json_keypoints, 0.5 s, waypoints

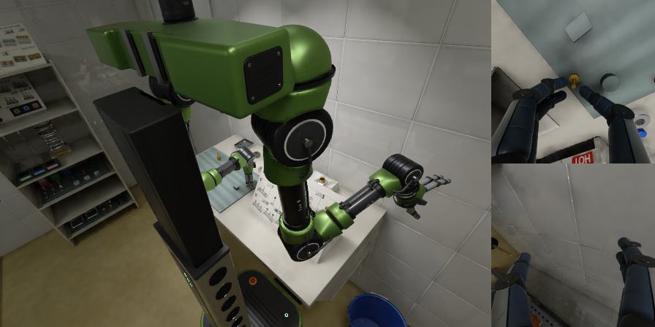R 539 -436 294, 78 -37 -50, 51 -9 86, 126, tips 0 -75 146, 12 74 147, -12 74 147. L 371 296 48, -3 -4 -100, 67 74 -5, 18, tips 0 18 146, 12 -17 147, -12 -17 147. Base. Camera -224 -472 939, 48 63 -61, 73 -67 -12
{"right": {"points": [445.4, -391.5, 354.6, 501.8, -429.4, 231.6, 576.3, -442.3, 356.6], "thumb": [0.0, -74.9, 145.6], "index": [11.5, 73.7, 146.7], "middle": [-11.5, 73.7, 146.7]}, "left": {"points": [375.0, 300.1, 167.4, 383.6, 309.7, 46.6, 358.0, 281.6, 48.5], "thumb": [0.0, 18.0, 145.7], "index": [11.5, -17.4, 146.8], "middle": [-11.5, -16.9, 147.1]}, "base": [0.0, 0.0, 0.000]}

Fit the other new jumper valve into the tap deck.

{"right": {"points": [445.5, -391.9, 354.4, 502.0, -429.7, 231.5, 576.5, -442.7, 356.5], "index": [11.5, 73.6, 146.7], "middle": [-11.5, 73.6, 146.7]}, "left": {"points": [375.7, 301.1, 168.4, 378.0, 303.8, 48.0, 364.8, 288.9, 49.1], "thumb": [0.0, 7.4, 145.7], "index": [11.5, -6.3, 147.0], "middle": [-11.5, -6.5, 147.2]}, "base": [0.0, -0.4, 0.000]}
